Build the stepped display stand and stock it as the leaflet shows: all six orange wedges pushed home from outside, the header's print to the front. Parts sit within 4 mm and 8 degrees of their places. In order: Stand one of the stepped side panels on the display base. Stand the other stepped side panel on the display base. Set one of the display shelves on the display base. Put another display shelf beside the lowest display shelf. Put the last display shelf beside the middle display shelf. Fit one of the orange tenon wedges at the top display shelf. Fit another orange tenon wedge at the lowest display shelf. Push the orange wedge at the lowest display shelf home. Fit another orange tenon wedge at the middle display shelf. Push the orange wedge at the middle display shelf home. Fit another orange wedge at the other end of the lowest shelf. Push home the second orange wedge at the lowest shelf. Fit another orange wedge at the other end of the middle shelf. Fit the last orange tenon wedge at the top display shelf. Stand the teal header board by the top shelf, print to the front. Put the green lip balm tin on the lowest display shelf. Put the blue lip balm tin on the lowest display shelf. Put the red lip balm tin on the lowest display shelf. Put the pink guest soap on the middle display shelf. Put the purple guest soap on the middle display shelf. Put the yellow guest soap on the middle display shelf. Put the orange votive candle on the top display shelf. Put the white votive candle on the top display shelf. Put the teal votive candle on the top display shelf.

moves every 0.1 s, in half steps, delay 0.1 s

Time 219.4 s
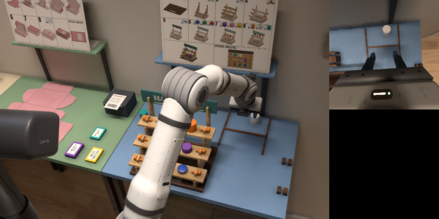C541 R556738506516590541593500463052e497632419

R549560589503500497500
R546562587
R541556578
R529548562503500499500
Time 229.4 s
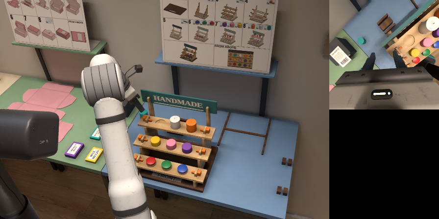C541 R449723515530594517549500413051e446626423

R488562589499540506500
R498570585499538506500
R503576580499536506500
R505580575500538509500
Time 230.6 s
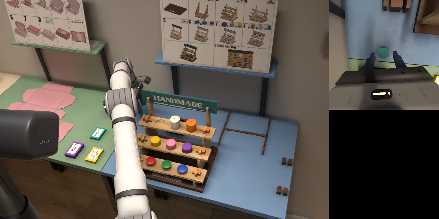C541 R447758550522598495480500402051e445676464

hold
hold
hold
hold
R500514500
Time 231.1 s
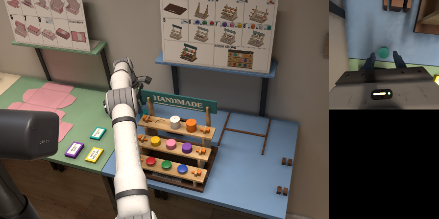C541 R447757550521598496480500402051e445675463

R499530502
R501542503
R501540503
R502534501
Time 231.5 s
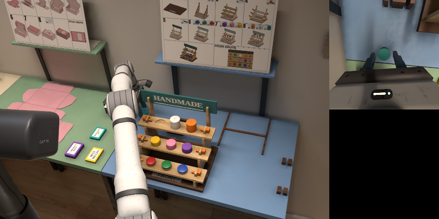C541 R447763550521598496480500402051e445678464

R500524500
R500514500
hold
hold
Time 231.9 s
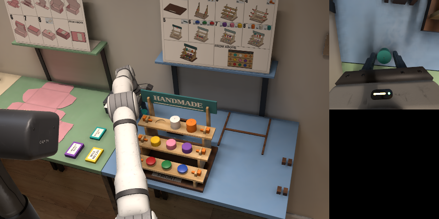C541 R447768550521598496480500402051e445681465

R500498500500502500460
R501500498500502500460
R501500498500500500460
R500500500500500500460
R500498500
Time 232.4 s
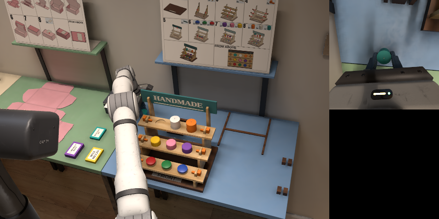C541 R447768550521598496479500402037e445681465

hold
R500496500
R500486500
R500474500
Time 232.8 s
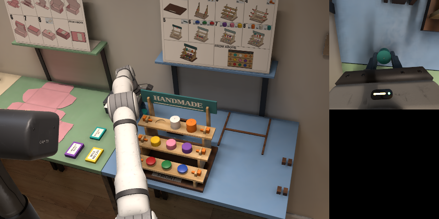C541 R447768550521598496479500402036e445681465

R500462500
R501458498
R501464498
R501476498
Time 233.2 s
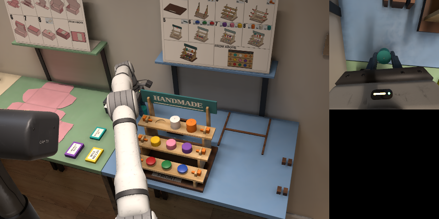C541 R447762550521598496479500402036e445678464

R500490500
R500496500
hold
hold
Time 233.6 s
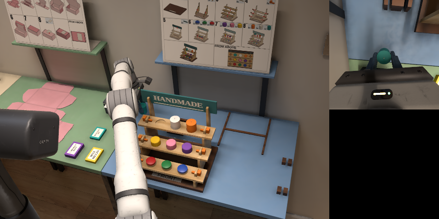C541 R447758550521598496479500402036e446677464

hold
R499488493501490498500
R497474483500478496500
R492450465500468496500
R489436447499462493500
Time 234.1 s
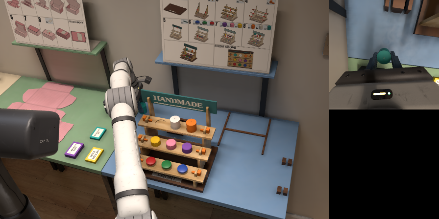C541 R447756549522597497486501401036e445672462

R489424433501460494500
R489422424501460494500
R489424422500462496500
R492426422498462495500
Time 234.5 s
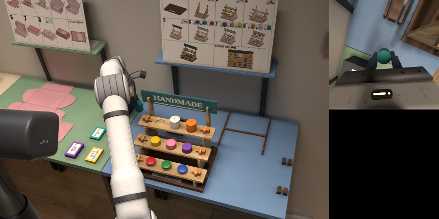C541 R445743537526596505513501401036e443650450

R497426420500462496500
R504428418499460497500
R517436415497456501500
R531446418497452503500
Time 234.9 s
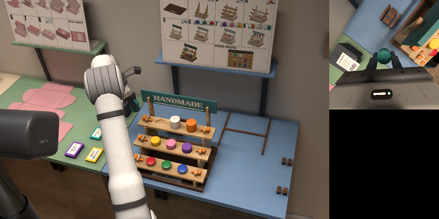C541 R444728521527596512540501408036e445632431

R549460423496450505500
R562474432495450506500
R575494447493450506500
R582512461495450502500
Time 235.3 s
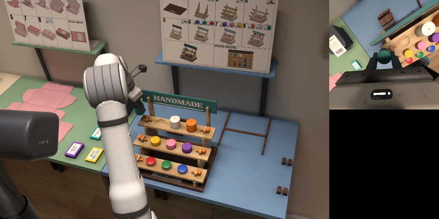C541 R453720505519597518569501427036e452620413

R576526473497452501500
R563532483497458501500
R540528490497468501500
R518520495497478501500
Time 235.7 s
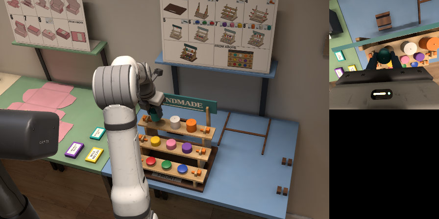C541 R468724499510597521588501453036e458617408

R504508500498488499500
hold
R500498500
hold
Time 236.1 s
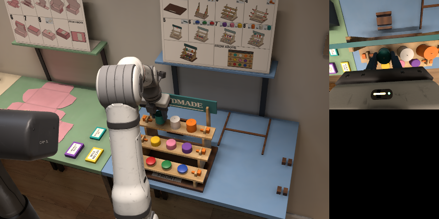C541 R470726499508598520593500463036e460618410

hold
hold
hold
R499506497
R499512497
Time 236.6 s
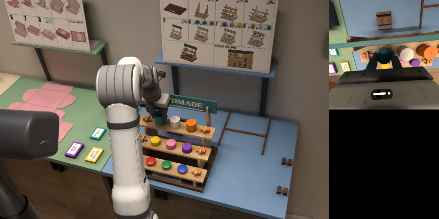C541 R470726499508598520593500463036e460618409

R499516497
R499514497499498502514
R499508497499498502510
R500504500500500500500
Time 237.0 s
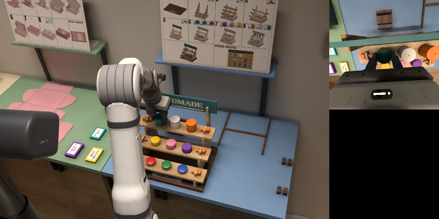C541 R470729498507598520593500463043e460618411

R500500500
R500500500
hold
hold
R500482500
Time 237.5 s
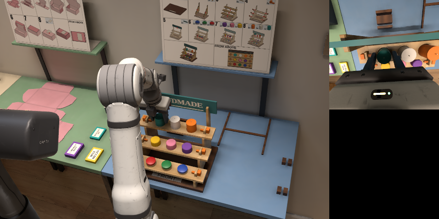C541 R470729498508598520593500463046e460618411

R500462500
R498448495
R494446484
R484450464
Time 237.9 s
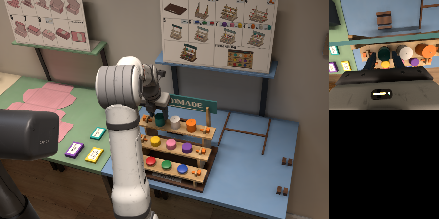C541 R470723498508598520593500463046e459617407

R474454442500500500533
R469460424
R468462421
R475470434
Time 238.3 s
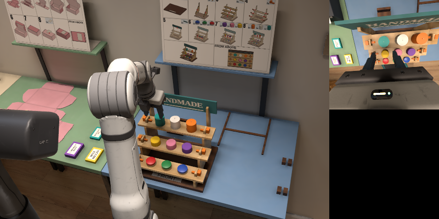C541 R466714488508598520593500463053e458613394

R481478454
R491488476
hold
hold
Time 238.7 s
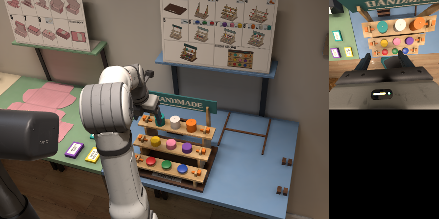C541 R462709477508598520593500463079e457610383

hold
hold
hold
hold
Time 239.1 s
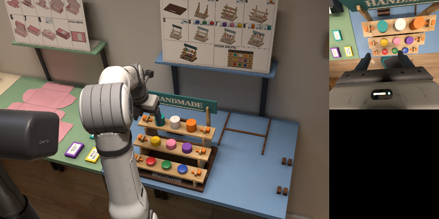C541 R462709477508598520593500463079e457610382

hold
hold
hold
hold
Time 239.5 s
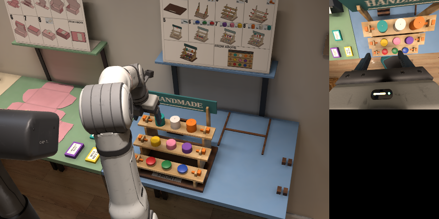C541 R462709477508598520593500463079e457610382

hold
hold
hold
hold
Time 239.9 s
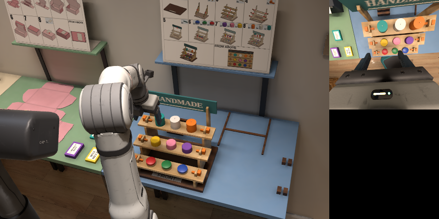C541 R462709477508598520593500463079e457610382

done
